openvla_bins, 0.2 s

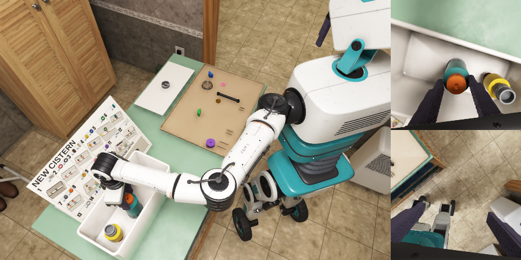R 560 -365 1046, 0 55 83, 96 -25 16, 128. L -236 239 903, 0 56 83, -2 83 -56, 50. Base. Camera 1849, 0 -55 -83

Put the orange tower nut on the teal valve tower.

128 128 128 128 128 128 255 128 128 128 128 124 122 96 128 128 128
